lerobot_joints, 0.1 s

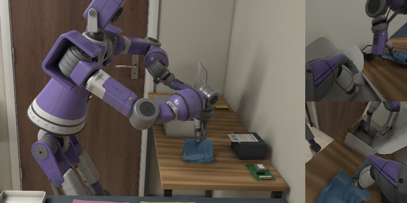R joints 77 10 -53 69 65 -90 -54, 518 -1 60, 5 -27 -96, -16 95 -27, 0, tips 14 38 125, 21 49 125, 4 49 126, -13 46 121. L joints 93 61 -93 139 19 -78 87, 450 160 142, 25 0 -97, -97 1 -25, 34, tips 15 -22 124, 21 -71 125, 4 -71 125, -13 -72 122. Torso joints 475. Base. Camera 539 -1510 748, -14 93 -33, 98 17 6
{"right_j1.pos": 77.0, "right_j2.pos": 10.4, "right_j3.pos": -53.1, "right_j4.pos": 69.4, "right_j5.pos": 65.3, "right_j6.pos": -89.6, "right_j7.pos": -54.4, "right_grip.pos": 0, "right_thumb_x.pos": 14.1, "right_thumb_y.pos": 37.5, "right_thumb_z.pos": 124.9, "right_index_x.pos": 21.1, "right_index_y.pos": 49.5, "right_index_z.pos": 125.3, "right_middle_x.pos": 4.5, "right_middle_y.pos": 49.0, "right_middle_z.pos": 125.8, "right_ring_x.pos": -12.5, "right_ring_y.pos": 46.5, "right_ring_z.pos": 121.4, "left_j1.pos": 93.4, "left_j2.pos": 61.0, "left_j3.pos": -92.7, "left_j4.pos": 138.7, "left_j5.pos": 19.4, "left_j6.pos": -77.6, "left_j7.pos": 86.8, "left_grip.pos": 35, "left_thumb_x.pos": 15.3, "left_thumb_y.pos": -22.4, "left_thumb_z.pos": 124.0, "left_index_x.pos": 20.9, "left_index_y.pos": -70.8, "left_index_z.pos": 125.2, "left_middle_x.pos": 4.2, "left_middle_y.pos": -71.4, "left_middle_z.pos": 125.1, "left_ring_x.pos": -12.7, "left_ring_y.pos": -71.9, "left_ring_z.pos": 122.0, "t1.pos": 474.9, "forward.pos": 0.0, "left.pos": 0.0, "turn_left.pos": 0.0}

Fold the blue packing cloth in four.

{"right_j1.pos": 76.1, "right_j2.pos": 8.7, "right_j3.pos": -54.0, "right_j4.pos": 67.3, "right_j5.pos": 64.1, "right_j6.pos": -87.5, "right_j7.pos": -54.9, "right_grip.pos": 0, "right_thumb_x.pos": 16.8, "right_thumb_y.pos": 56.5, "right_thumb_z.pos": 118.0, "right_index_x.pos": 20.0, "right_index_y.pos": 38.2, "right_index_z.pos": 121.3, "right_middle_x.pos": 4.4, "right_middle_y.pos": 43.8, "right_middle_z.pos": 123.1, "right_ring_x.pos": -12.6, "right_ring_y.pos": 46.4, "right_ring_z.pos": 121.4, "left_j1.pos": 93.4, "left_j2.pos": 61.0, "left_j3.pos": -92.7, "left_j4.pos": 138.7, "left_j5.pos": 19.4, "left_j6.pos": -77.6, "left_j7.pos": 86.8, "left_grip.pos": 35, "left_thumb_x.pos": 15.2, "left_thumb_y.pos": -22.4, "left_thumb_z.pos": 123.9, "left_index_x.pos": 21.0, "left_index_y.pos": -70.0, "left_index_z.pos": 125.3, "left_middle_x.pos": 4.2, "left_middle_y.pos": -71.5, "left_middle_z.pos": 125.1, "left_ring_x.pos": -12.8, "left_ring_y.pos": -72.0, "left_ring_z.pos": 122.0, "t1.pos": 474.9, "forward.pos": -0.2, "left.pos": 0.1, "turn_left.pos": 0.0}
